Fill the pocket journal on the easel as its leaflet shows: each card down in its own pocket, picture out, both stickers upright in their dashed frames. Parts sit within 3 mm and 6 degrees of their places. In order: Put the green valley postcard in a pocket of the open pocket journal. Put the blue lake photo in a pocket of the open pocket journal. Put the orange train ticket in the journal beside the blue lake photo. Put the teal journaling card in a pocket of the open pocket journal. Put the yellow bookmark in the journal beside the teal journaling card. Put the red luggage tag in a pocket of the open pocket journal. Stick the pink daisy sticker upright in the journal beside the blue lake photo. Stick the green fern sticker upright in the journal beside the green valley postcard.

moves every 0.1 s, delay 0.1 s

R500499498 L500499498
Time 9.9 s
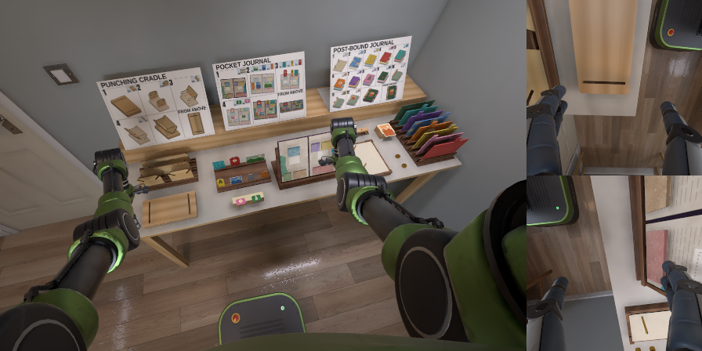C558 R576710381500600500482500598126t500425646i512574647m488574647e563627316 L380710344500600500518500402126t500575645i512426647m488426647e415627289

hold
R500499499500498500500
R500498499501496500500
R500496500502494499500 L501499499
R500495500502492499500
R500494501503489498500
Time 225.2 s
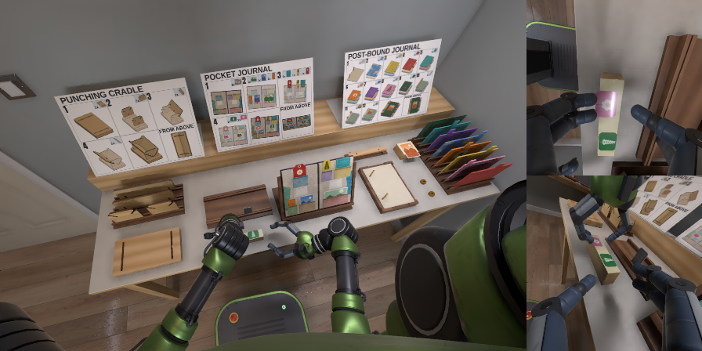C558 R509704314411529535518452586050t500466645i512533647m488533646e547652229 L473709315499600505477495597041t500529630i512471631m488471631e434654220

L500501499
hold
hold
hold
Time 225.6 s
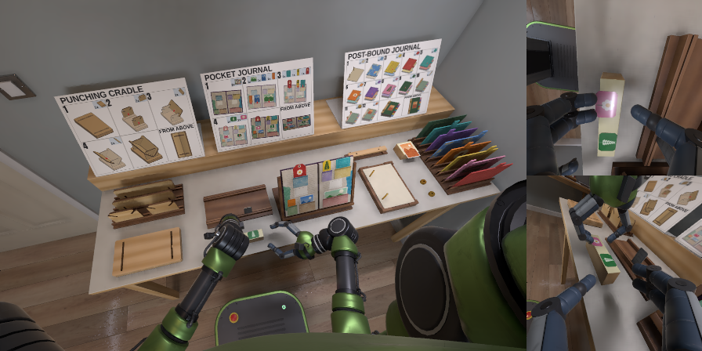C558 R509704314411529535518452586050t500466645i512533647m488533646e547652229 L473710315499600505477495597041t500529630i512471631m488471631e434654220

hold
L499500500
hold
L499500501
L500500501
hold
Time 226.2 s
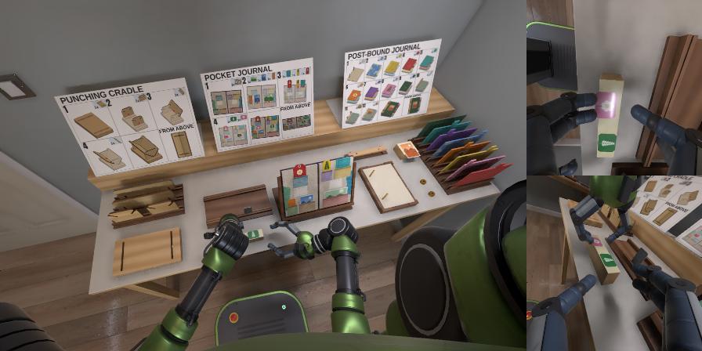C558 R509704314411529535518452586050t500466645i512533647m488533646e547652229 L473710315499600505477495597041t500529630i512471631m488471631e435654220

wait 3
L500499500
hold
L499498501
L499498501
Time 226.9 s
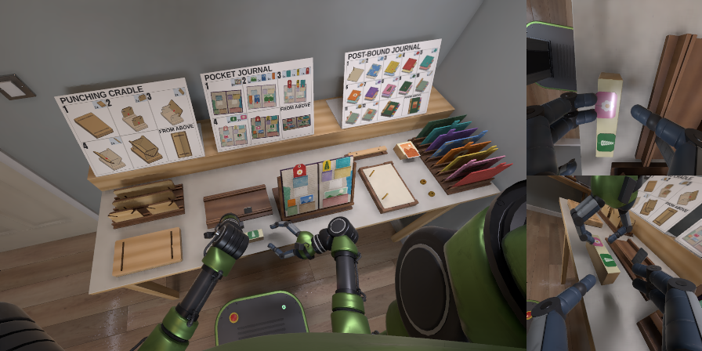C558 R509704314411529535518452586050t500466645i512533647m488533646e547652229 L473710315499600505477495597041t500529630i512471631m488471631e435654221

L499498501
hold
L500499501
L500499501
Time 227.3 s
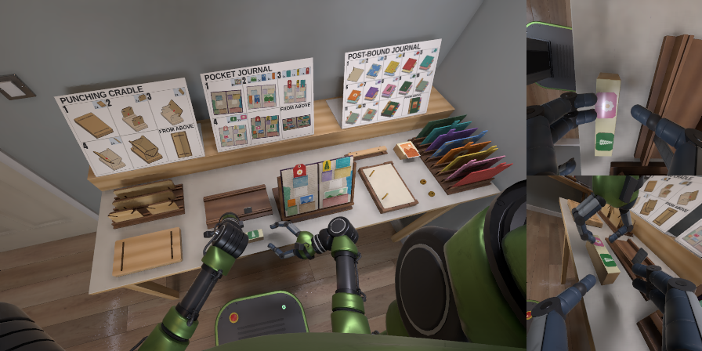C558 R509704314411529535518452586050t500466645i512533647m488533646e547652229 L473709316499600505477495597041t500529630i512471631m488471631e435654221

hold
hold
L500500500
hold
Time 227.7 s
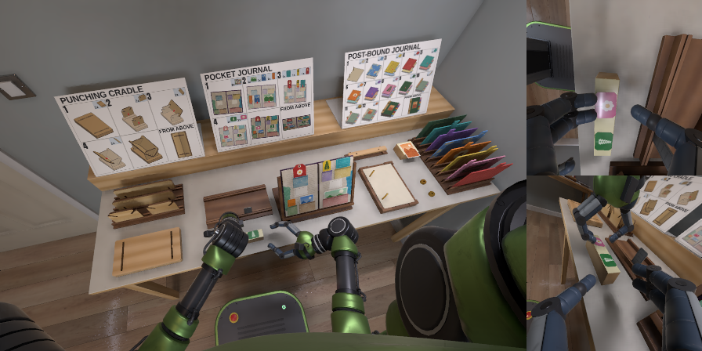C558 R509704314411529535518452586050t500466645i512533647m488533646e547652229 L473709316499600505477495597041t500529630i512471631m488471631e435654221

hold
hold
L500500499499500500500t500499500i500502500m500502500
L500500499498500499500t500497499i500502499
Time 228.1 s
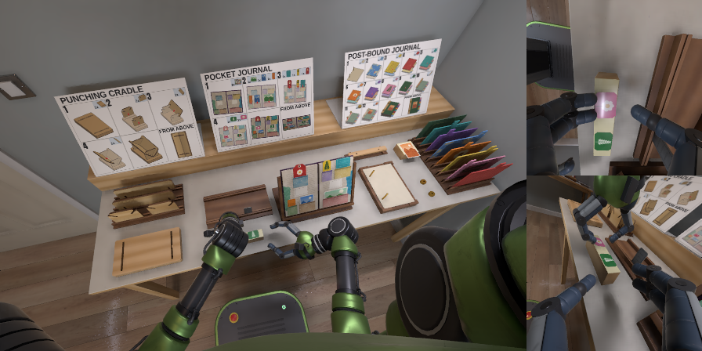C558 R509704314411529535518452586050t500466645i512533647m488533646e547652229 L473709316499600504477495597040t500529630i512472631m488472631e435654221

L500500499497500499500t500497500i500503500m500503500
L500500499496500499500t500498499m500501499
L500501499495500499500t500498500i500503500m500503500
L500501498494500498500i500501500m500501500
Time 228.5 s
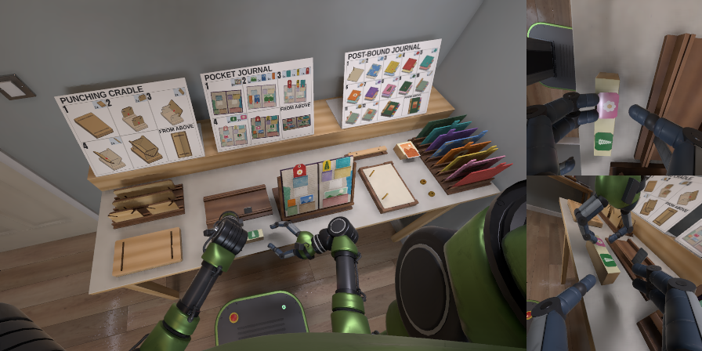C558 R509704314411529535518452586050t500466645i512533647m488533646e547652229 L473710316500600500476500597034t500526629i512475630m488475630e436654223

L500501498494500498500t500496499i500502499m500503499
L500500499495500499500t500500501i500501500m500501500
Lt500498500i500502500m500502500
Lt500499501i500502501m500502501
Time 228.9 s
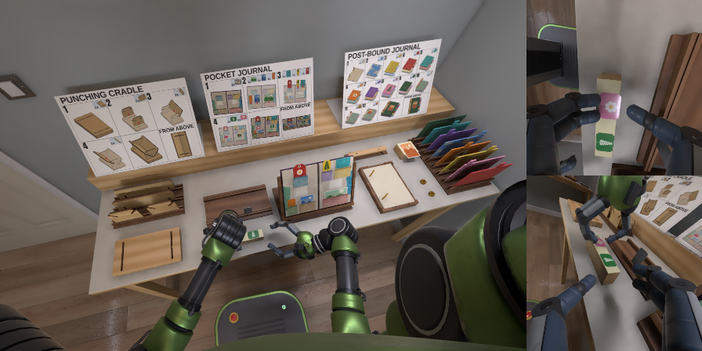C558 R509704314411529535518452586050t500466645i512533647m488533646e547652229 L473710316501600495477506597031t500524629i512476630m488476630e438655224

Lt500498499i500501500m500501500
Lt500499500i500501500m500501500
Li500501500
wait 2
L500500498
L501500498
L501500497
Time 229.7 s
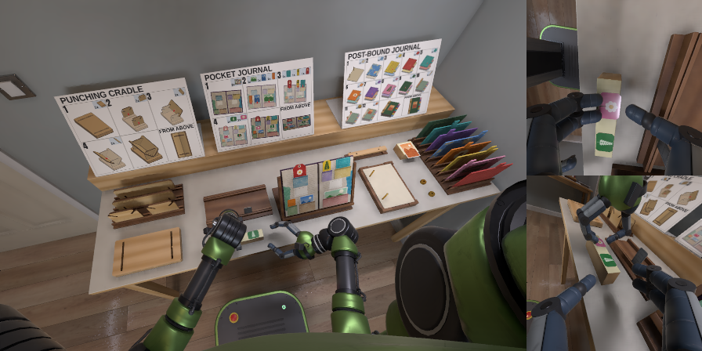C558 R509704314411529535518452586050t500466645i512533647m488533646e547652229 L473710315501600494476506597028t500523629i512478631m488478630e438655224

L502499497
L501500497
L501501498
hold
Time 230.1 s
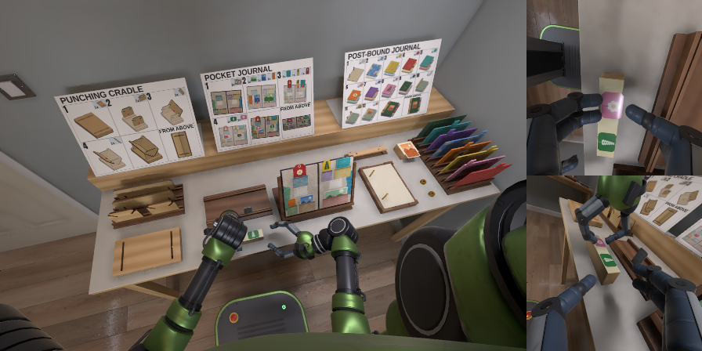C558 R509704314411529535518452586050t500466645i512533647m488533646e547652229 L473710315501600494476506597028t500523629i512478631m488478630e437655224

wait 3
L500500500
L500500501
L499500502
L499500502
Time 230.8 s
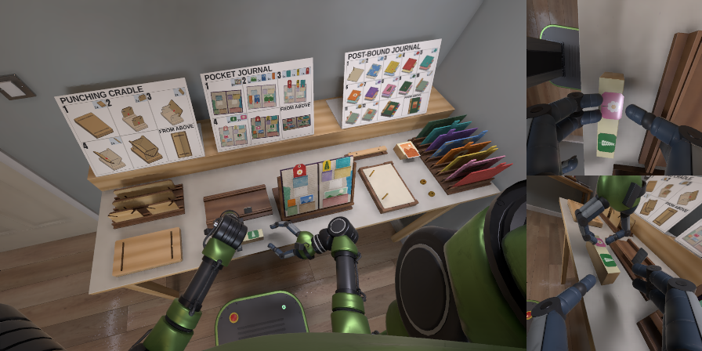C558 R509704314411529535518452586050t500466645i512533647m488533646e547652229 L473710315501600494476506597028t500523629i512478631m488478630e438655225

hold
hold
L500500500
hold
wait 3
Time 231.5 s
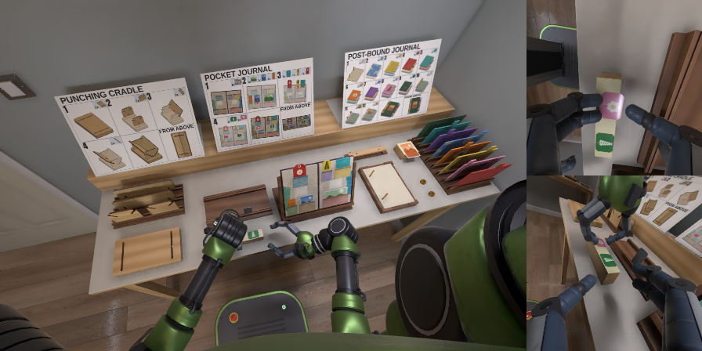C558 R509704314411529535518452586050t500466645i512533647m488533646e547652229 L473710316501600494476506597028t500523629i512478631m488478630e438655225

hold
L500499500
hold
L500498500
L499498500
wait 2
L500500500
hold
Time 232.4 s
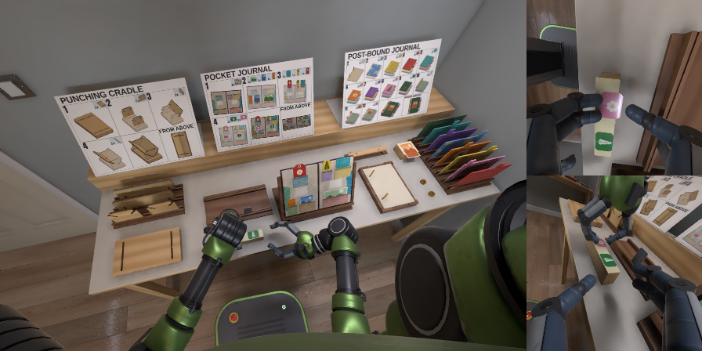C558 R509704314411529535518452586050t500466645i512533647m488533646e547652229 L473710316501600494476506597028t500523629i512478631m488478630e438655225

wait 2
L500499499
L500498499
L501497498t500498499i500502499m500501499
L501497497t500497500i500503500m500503500
L501498497t500499500i500501500m500501500
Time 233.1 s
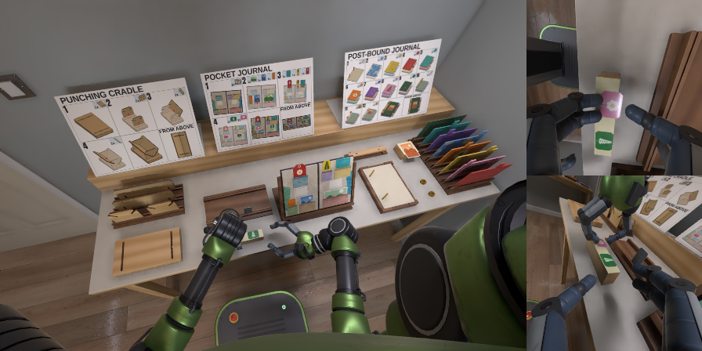C558 R509704314411529535518452586050t500466645i512533647m488533646e547652229 L473709316501600494476506597024t500521629i512480630m488479630e438655225

L501499497t500497499i500502500m500502500
Lt500499500i500501500m500500501
L500500497t500498500i500502500m500502500
L500500498t500500501i500501500m500501500
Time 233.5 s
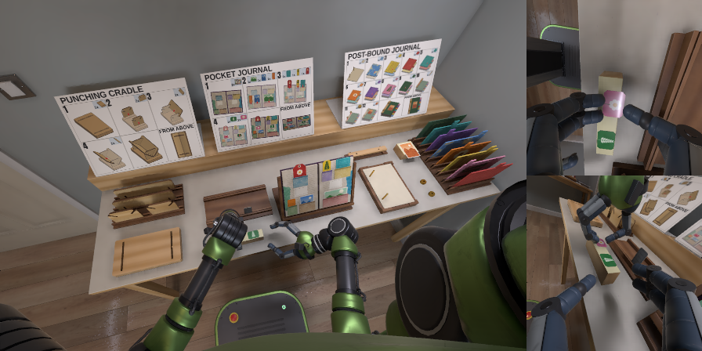C558 R509704314411529535518452586050t500466645i512533647m488533646e547652229 L473709315501600494476506597022t500519629i512481630m488480630e438655225

hold
Lm500501500
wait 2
L500500499
L500500498
L500500497
L500500497
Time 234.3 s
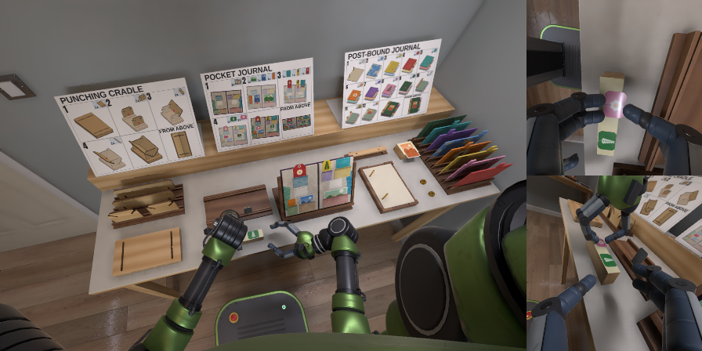C558 R509704314411529535518452586050t500466645i512533647m488533646e547652229 L473709315501600494476506597021t500519629i512481630m488481630e437655224

L500500497
hold
hold
hold
hold
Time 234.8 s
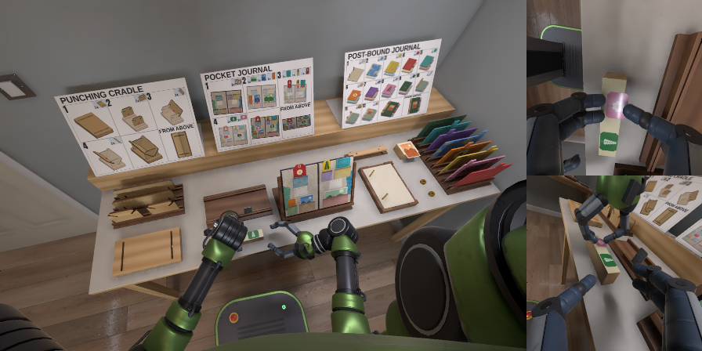C558 R509704314411529535518452586050t500466645i512533647m488533646e547652229 L474710314501600494476506597021t500519629i512481630m488481630e437655224

L500500499
hold
L500501499
hold
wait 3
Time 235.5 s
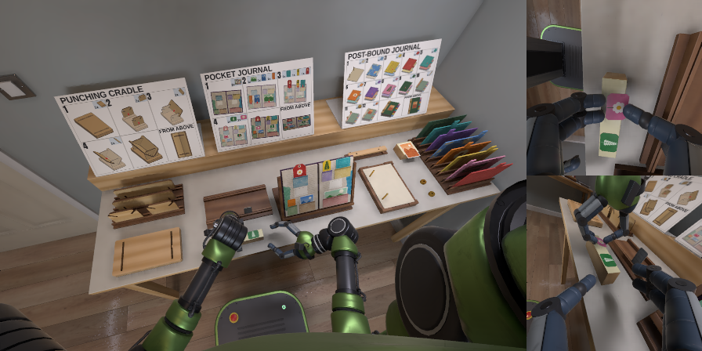C558 R509704314411529535518452586050t500466645i512533647m488533646e547652229 L474710314501600494476506597021t500519629i512481630m488481630e437655224

hold
hold
L501499499
hold
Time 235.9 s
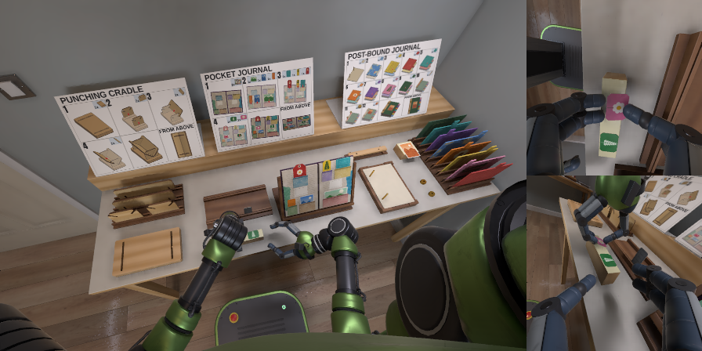C558 R509704314411529535518452586050t500466645i512533647m488533646e547652229 L474710314501600494476506597021t500519629i512481630m488481630e437655224

hold
hold
hold
hold
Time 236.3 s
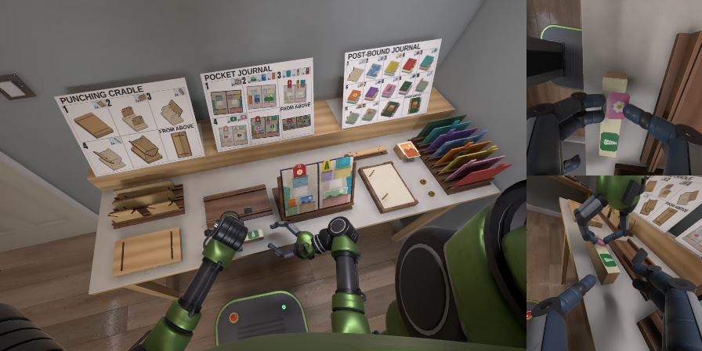C558 R509704314411529535518452586050t500466645i512533647m488533646e547652229 L474710314501600494476506597021t500519629i512481630m488481630e437655224

L499499500
Lt500497500i500504500m500504500
Lt500498499i500501500m500501500
Lt500497500i500502500m500503500
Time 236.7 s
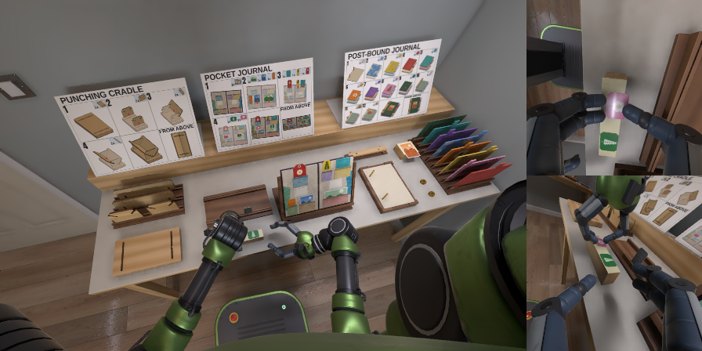C558 R509704314411529535518452586050t500466645i512533647m488533646e547652229 L474710314501600494476506597017t500517629i512483630m488483630e437655224

Lt500499500m500501500
Lt500498500
Lt500499500
Lt500498500i500501500m500501500
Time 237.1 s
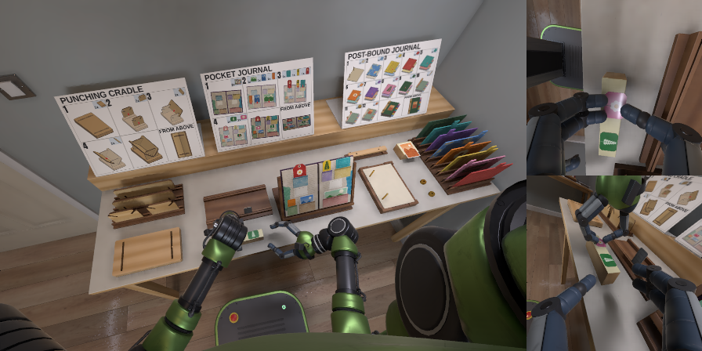C558 R509704314411529535518452586050t500466645i512533647m488533646e547652229 L474710314501600494476506597015t500516629i512484630m488484630e437655224

Lt500500501
hold
Lt500501500
hold
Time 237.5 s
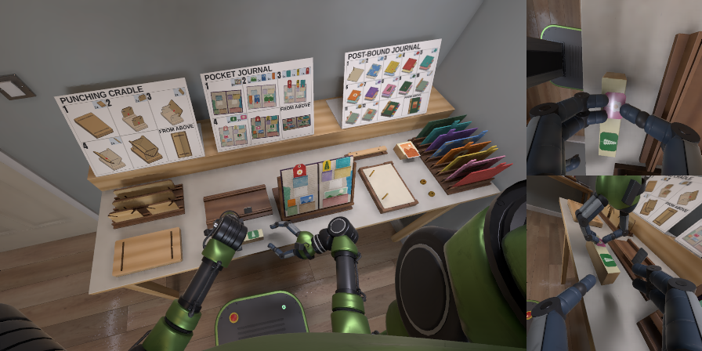C558 R509704314411529535518452586050t500466645i512533647m488533646e547652229 L474710314501600494476506597014t500516630i512485630m488485630e437655224

hold
Lt500504500i500497500m500496500
hold
L500499500
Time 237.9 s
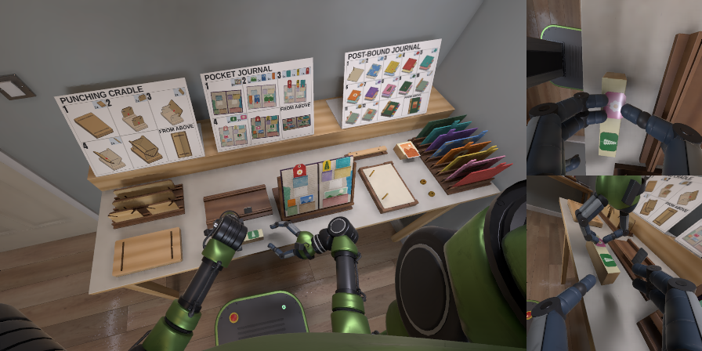C558 R509704314411529535518452586050t500466645i512533647m488533646e547652229 L474710314501600494476506597019t500519629i512483630m488482630e437655224

hold
Lt500504500i500496500m500496500
hold
L500500499
hold
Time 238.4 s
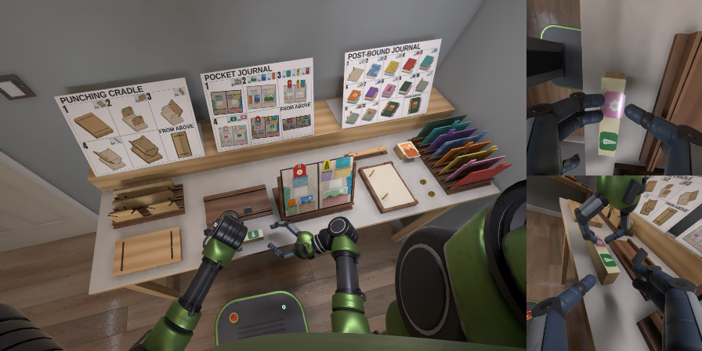C558 R509704314411529535518452586050t500466645i512533647m488533646e547652229 L474710314501600494476506597028t500523630i512478630m488478630e437655224

hold
L500501499
hold
L500502500
hold
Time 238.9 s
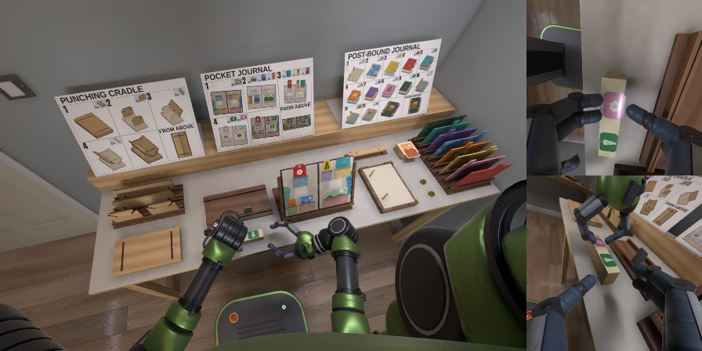C558 R509704314411529535518452586050t500466645i512533647m488533646e547652229 L474710314501600494476506597028t500523630i512478630m488478630e437655224

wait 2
L500500500
L500500501
L499500502
L499499502
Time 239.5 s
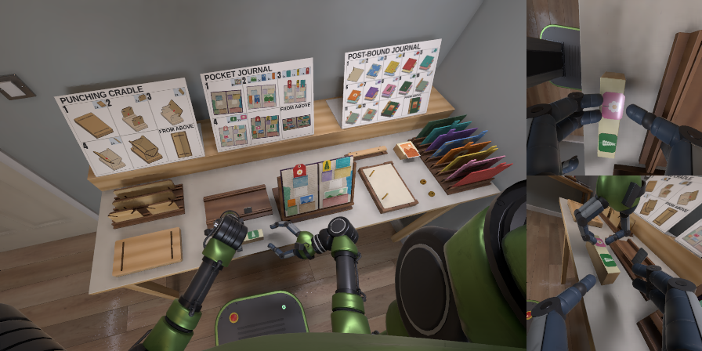C558 R509704314411529535518452586050t500466645i512533647m488533646e547652229 L474710315501600494476506597028t500523630i512478630m488478630e437655224

L499499502
L499499502
L499500502
L499500502
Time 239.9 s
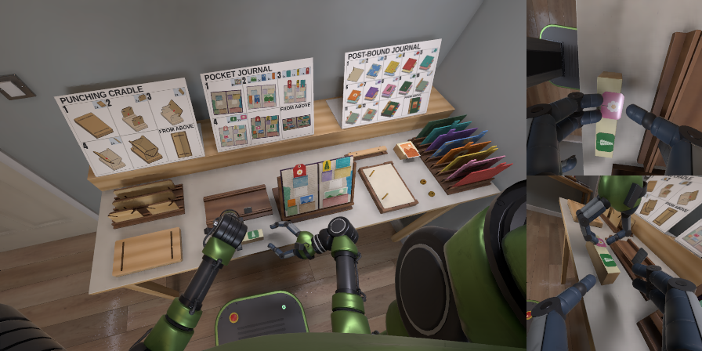C558 R509704314411529535518452586050t500466645i512533647m488533646e547652229 L473710316501600494476506597028t500523630i512478630m488478630e438655225

hold
L499500501
hold
Li500500501m500501501
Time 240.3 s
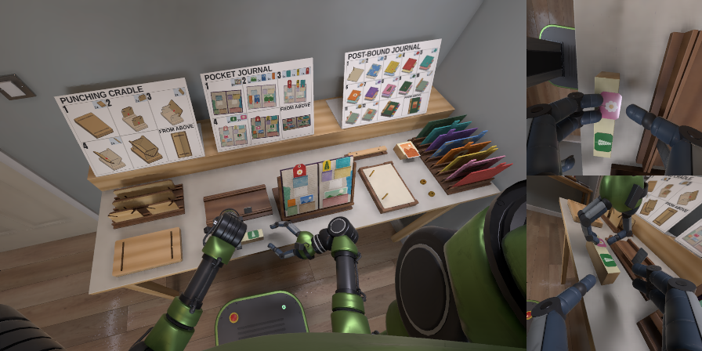C558 R509704314411529535518452586050t500466645i512533647m488533646e547652229 L473710316501600494477506597028t500523630i512478630m488478630e438655225

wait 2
Li500499500
L500499500
L500499499
L500498499
L501498498t500497499i500502499m500502499
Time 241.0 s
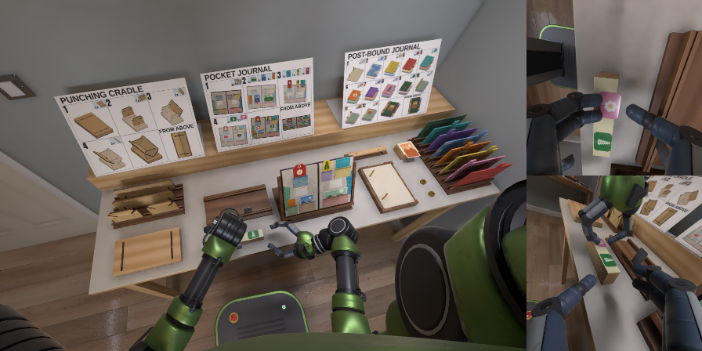C558 R509704314411529535518452586050t500466645i512533647m488533646e547652229 L473710317501600494476506597028t500523630i512477631m488478631e438655225

L501498497t500496498i500503499
L501498496t500496498i500504499m500503498
L501499495t500500501i500500501m500501500
L501499495t500499500i500501500m500502500
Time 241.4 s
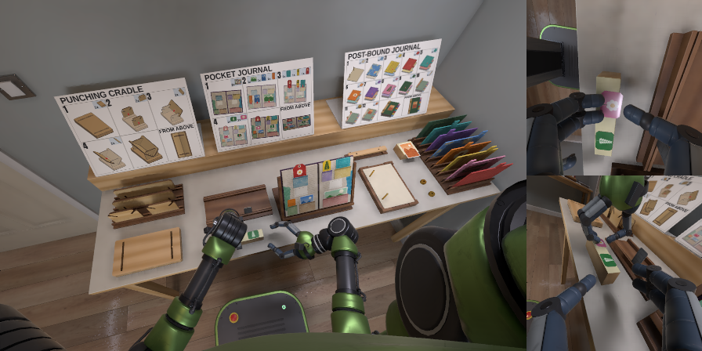C558 R509704314411529535518452586050t500466645i512533647m488533646e547652229 L473709316501600494476506597022t500520628i512480630m488481630e438655225

Lt500500502i500501501m500501501
L501499496t500499500i500501500m500501500
Lt500500501m500500501
Li500501500
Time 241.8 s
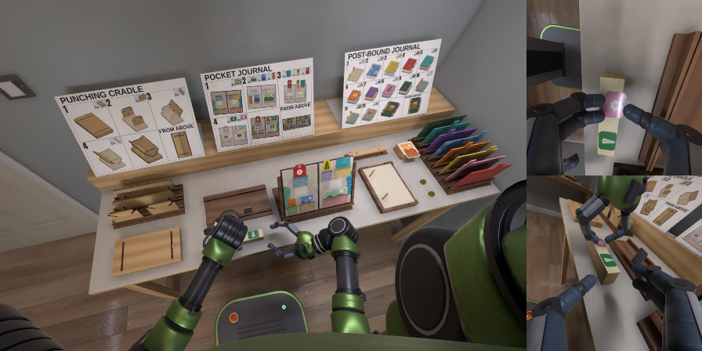C558 R509704314411529535518452586050t500466645i512533647m488533646e547652229 L474709314501600494476506597021t500520629i512481630m488482631e437655224

hold
L500500499
hold
L500501499
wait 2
L500500499
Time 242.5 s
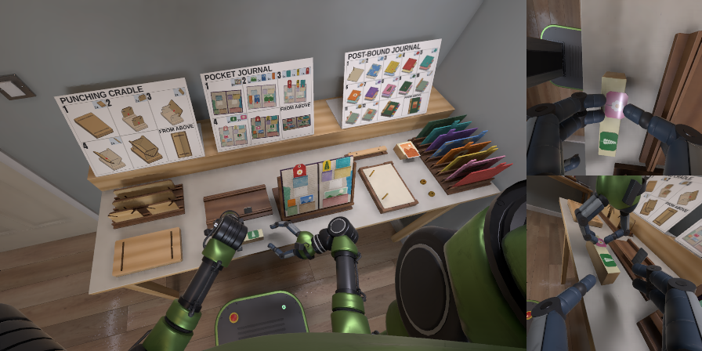C558 R509704314411529535518452586050t500466645i512533647m488533646e547652229 L474710314501600494476506597021t500520630i512482630m488481631e437655224

hold
hold
L500500499
hold
hold
hold
Lt500499500
hold
hold
L500500499
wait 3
Lt500500499
hold
hold
L500500499
hold
hold
L500500499499500499500t500499501
L500500499497500499500
L500500499496500499500
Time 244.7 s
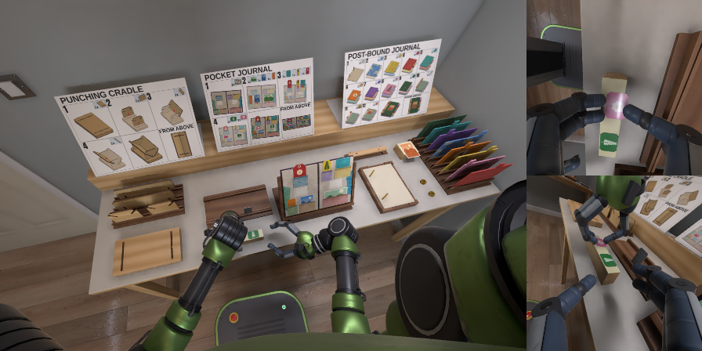C558 R509704314411529535518452586050t500466645i512533647m488533646e547652229 L474710314502600493476507597021t500519629i512482630m488481631e437655224

L500501499496500499500
L500501499496500499500
L500502499496500499500
hold
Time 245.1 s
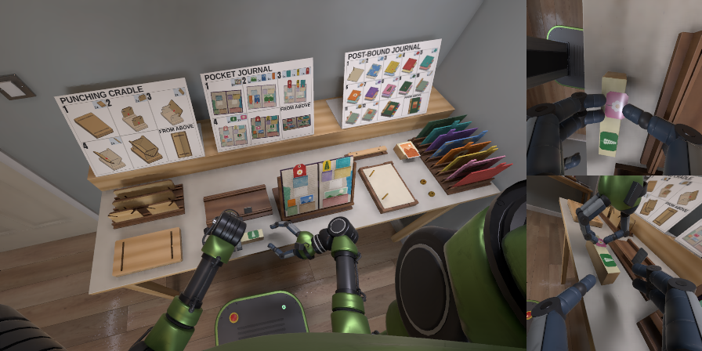C558 R509704314411529535518452586050t500466645i512533647m488533646e547652229 L474710314503599489477511597020t500519629i512482630m488481631e438655226

L500502499497500500500t500501500
Lt500501501
hold
hold
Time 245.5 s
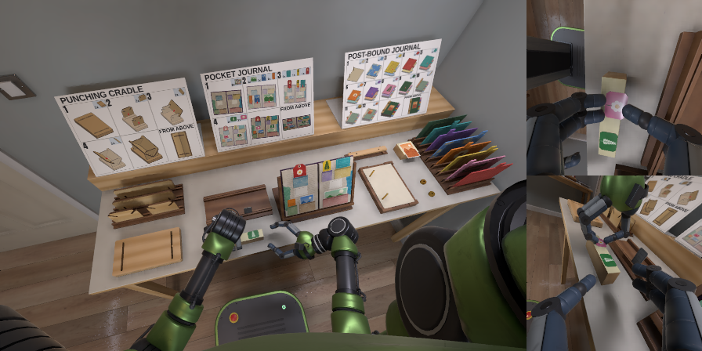C558 R509704314411529535518452586050t500466645i512533647m488533646e547652229 L474710314503599487477514596020t500518629i512482630m488481631e439655227

L500502498
Lt500502502
L500502497
hold
L500503498t500502502
Lt500502502
L500504498
hold
Lt500503502
hold
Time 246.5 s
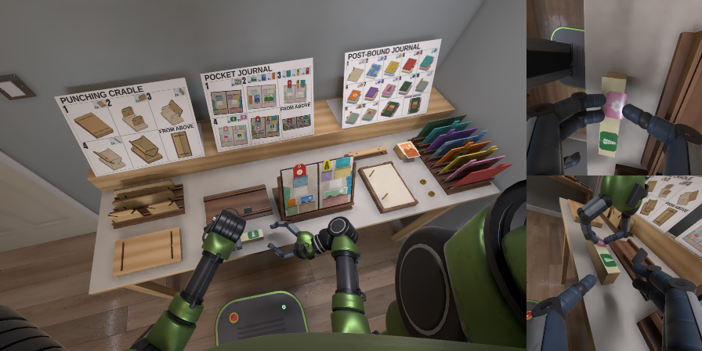C558 R509704314411529535518452586050t500466645i512533647m488533646e547652229 L474710314503599487477513596020t500519629i512482630m488481631e439655227

hold
L500503498
L500502498
L500501498t500504502
hold
L500501499
hold
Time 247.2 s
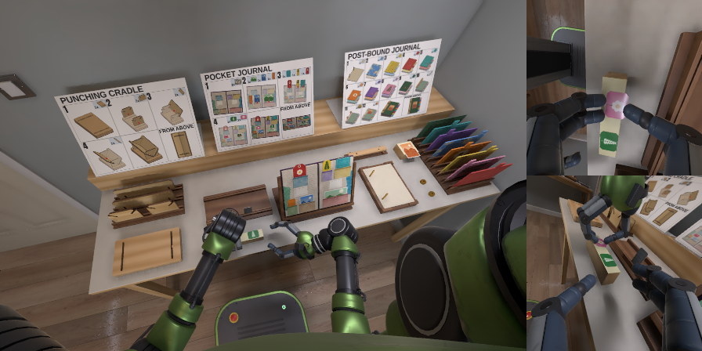C558 R509704314411529535518452586050t500466645i512533647m488533646e547652229 L474710314503599487477514596023t500521630i512482630m488481631e439655227

Lt500500501
hold
Lt500498500
hold
Lt500497499
hold
Lt500497498
L500499498
hold
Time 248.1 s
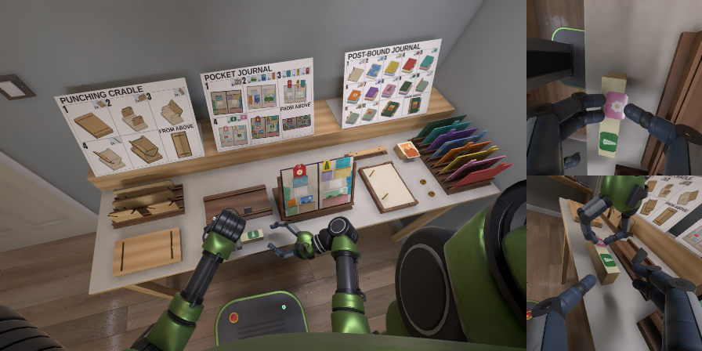C558 R509704314411529535518452586050t500466645i512533647m488533646e547652229 L474710314503599486477514596021t500520630i512482630m488481631e439655227

Lt500498499
L500499498
hold
L500499498
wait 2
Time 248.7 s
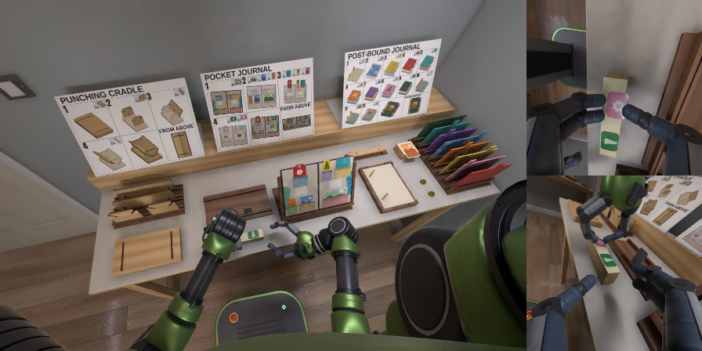C558 R509704314411529535518452586050t500466645i512533647m488533646e547652229 L474709314503599486477514596020t500519629i512482630m488481631e439655227

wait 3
L500499498t500500501
hold
L500499498
L500499498
L500499498
Lt500500499
hold
L500499499
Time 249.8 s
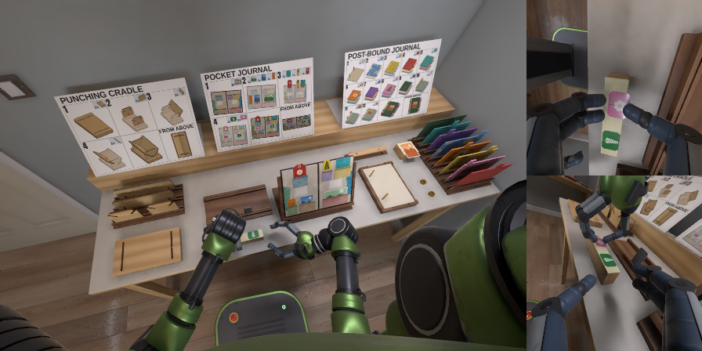C558 R509704314411529535518452586050t500466645i512533647m488533646e547652229 L474709313503599486477514596021t500519629i512482630m488481631e439655226

hold
hold
hold
Lt500502500i500498500m500498499
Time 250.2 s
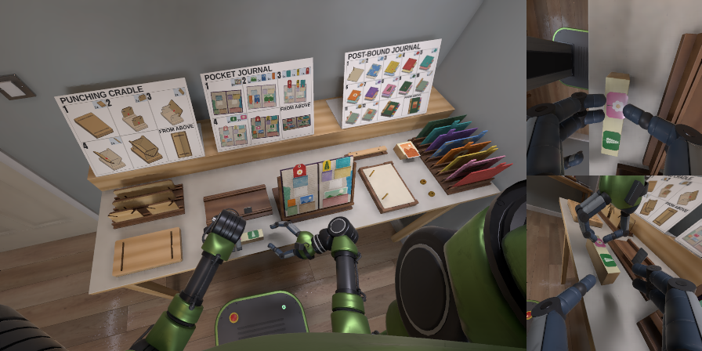C558 R509704314411529535518452586050t500466645i512533647m488533646e547652229 L474709313503599486477514596021t500519629i512482630m488481631e439655226

L499500501t500504500i500496500m500497499
Lm500497500
L499501502
L500502501
L500503500
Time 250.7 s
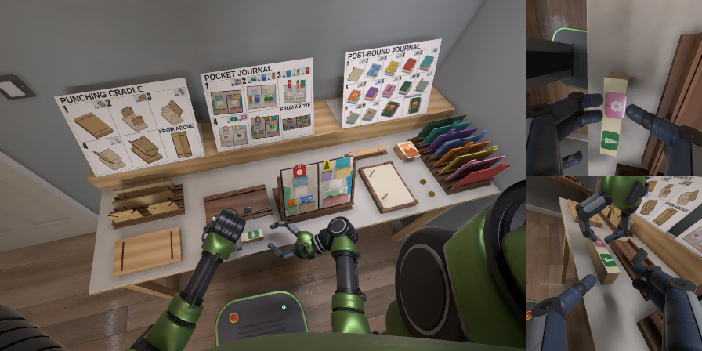C558 R509704314411529535518452586050t500466645i512533647m488533646e547652229 L473709314503599486477514596028t500523629i512478630m488479631e439655227

L500504499
L500504499
hold
L500502499
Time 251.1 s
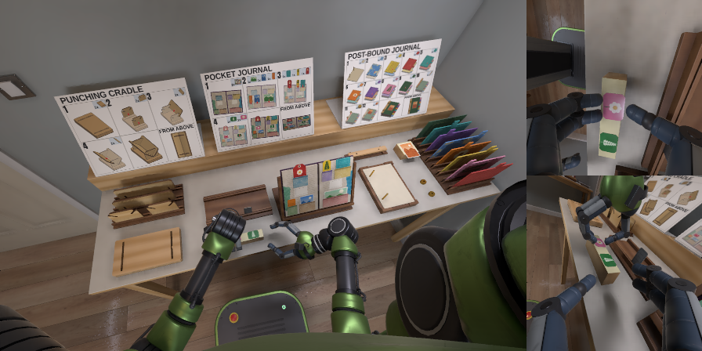C558 R509704314411529535518452586050t500466645i512533647m488533646e547652229 L474710314503599486477514596028t500523629i512478630m488478631e439655227

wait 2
L500501500
L500500501
L499500502
L499500502
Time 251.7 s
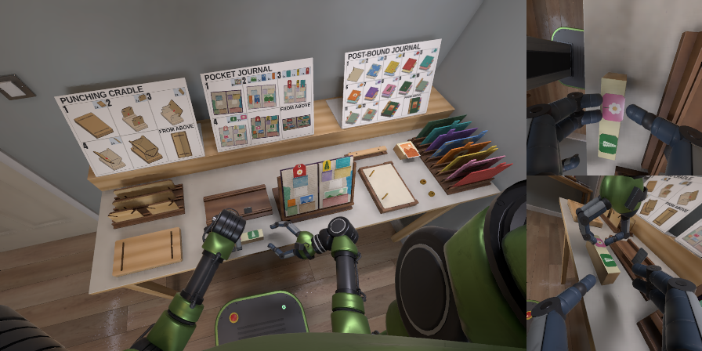C558 R509704314411529535518452586050t500466645i512533647m488533646e547652229 L473711315503599486477514596028t500523629i512478630m488478630e439655227

L499500502
hold
hold
hold
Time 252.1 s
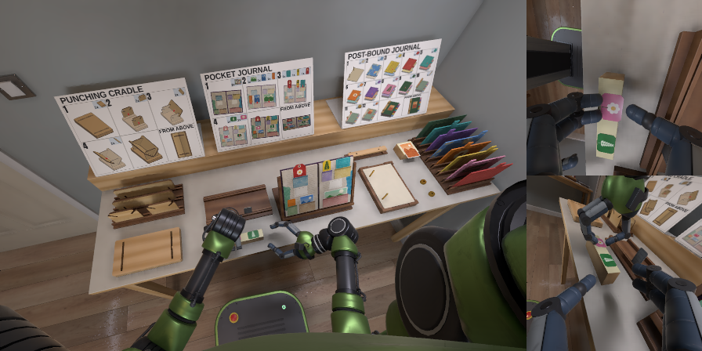C558 R509704314411529535518452586050t500466645i512533647m488533646e547652229 L473711315503599486477514596028t500523629i512478630m488478630e439655228

L500500501
hold
L500501502
L499501502m500499501
L499501502
L499501502m500500501
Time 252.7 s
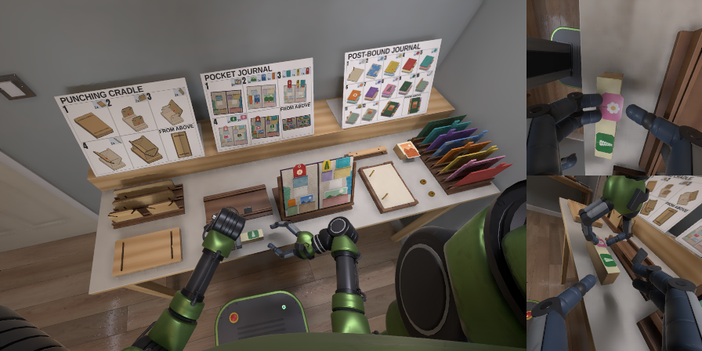C558 R509704314411529535518452586050t500466645i512533647m488533646e547652229 L473711316503599486477514596029t500523629i512478630m488477630e440655228

L499501502
hold
Lm500502500
hold
